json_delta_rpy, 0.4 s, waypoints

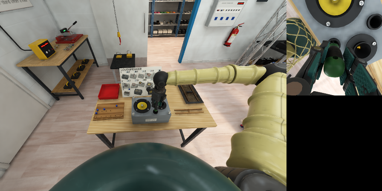R 529 -140 225, 0 0 -100, 66 -75 0, 31. Base. Head -5 48. Camera 129 -7 781, 67 -6 -74, -9 -100 0

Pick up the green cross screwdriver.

{"arm": {"position": {"x": -0.2, "y": 2.9, "z": 72.6}, "rotation": {"roll": 0.1, "pitch": 0.3, "yaw": 2.4}, "grip": 0.00}}
